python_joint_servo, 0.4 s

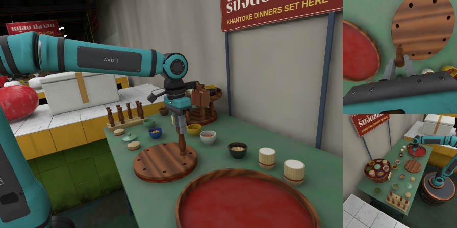R joints 8 -8 113 0 76 -8, 558 -66 178, 0 0 -100, 0 100 0, 25. Base. Camera 233 -664 465, 42 85 -31, 87 -48 -13
arm.servo_j([0.131, -0.147, 1.968, -0.003, 1.320, -0.132])
arm.gripper.move(0.025)
base.move(0.000, 0.000, 0.000)

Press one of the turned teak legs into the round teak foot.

arm.servo_j([0.132, -0.137, 2.016, -0.003, 1.262, -0.133])
arm.gripper.move(0.000)
